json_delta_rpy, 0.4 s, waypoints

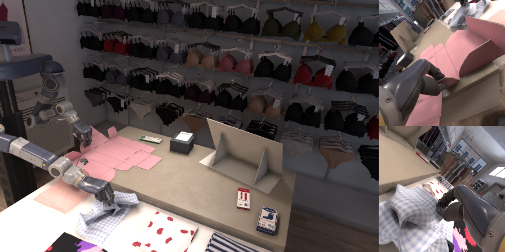R 803 -139 52, 39 11 -91, 87 28 41, 0, tips 18 45 123, 24 54 125, 6 54 125, -10 43 55, -22 42 50. L 357 148 51, 13 1 -99, -99 -5 -13, 0, tips 15 -40 124, 22 -52 125, 4 -53 125, -10 -43 56, -22 -41 51. Base. Camera 1460 -783 820, -40 82 -41, 88 46 7

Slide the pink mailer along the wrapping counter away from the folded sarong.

{"right": {"position": {"x": -0.4, "y": -7.0, "z": -7.3}, "thumb": {"thumb_x": -1.9, "thumb_y": 6.9, "thumb_z": -2.6}, "index": {"index_x": -0.9, "index_y": -4.4, "index_z": -1.6}, "middle": {"middle_x": 0.0, "middle_y": -6.0, "middle_z": -3.0}, "ring": {"ring_x": 0.2, "ring_y": -0.6, "ring_z": 0.3}, "little": {"little_x": -0.3, "little_y": -0.1, "little_z": -0.2}}, "left": {"position": {"x": 0.1, "y": -0.4, "z": -0.9}, "rotation": {"roll": 0.0, "pitch": 0.1, "yaw": 0.1}, "thumb": {"thumb_x": 3.4, "thumb_y": -26.6, "thumb_z": -12.3}, "index": {"index_x": -1.6, "index_y": 13.7, "index_z": -6.3}, "middle": {"middle_x": 0.9, "middle_y": 9.5, "middle_z": -4.2}, "ring": {"ring_x": -0.2, "ring_y": -0.2, "ring_z": -0.3}, "little": {"little_x": 0.4, "little_y": 0.0, "little_z": -0.1}}, "base": {"forward": -0.1, "left": 0.0, "turn_left": 0.0}}
